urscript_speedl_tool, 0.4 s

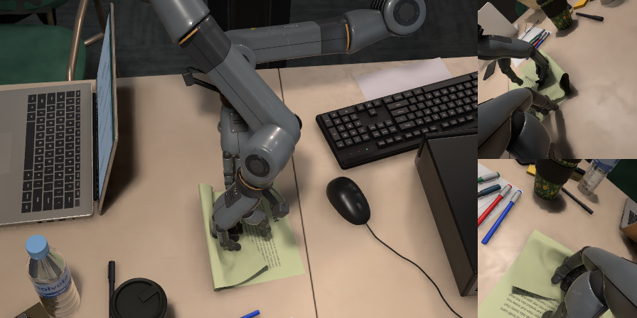R 19 1176 682, 35 94 1, -93 35 -15, 41, tips 17 19 124, 26 76 125, 6 76 125, -15 75 121. L -14 1177 863, -1 99 16, -12 -16 98, 96, tips 17 13 122, 29 -106 123, 6 -113 123, -18 -107 121. Camera 1202, 0 81 59, 100 0 0

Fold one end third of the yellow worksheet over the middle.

speedl(in_tool([0.010, -0.001, 0.001, 0.00, 0.03, 0.06]), a=5) # right
rq_move(138) # right
set_thumb([0.000, 0.000, 0.000]) # right
set_index([0.000, -0.003, 0.001]) # right
set_middle([0.000, -0.003, 0.001]) # right
set_ring([0.000, 0.000, 0.000]) # right
speedl(in_tool([0.000, 0.000, 0.000, 0.00, 0.00, 0.00]), a=5) # left
rq_move(15) # left
set_thumb([0.000, 0.000, 0.000]) # left
set_index([0.000, 0.000, 0.000]) # left
set_middle([0.000, 0.011, 0.002]) # left
set_ring([0.000, 0.000, 0.000]) # left
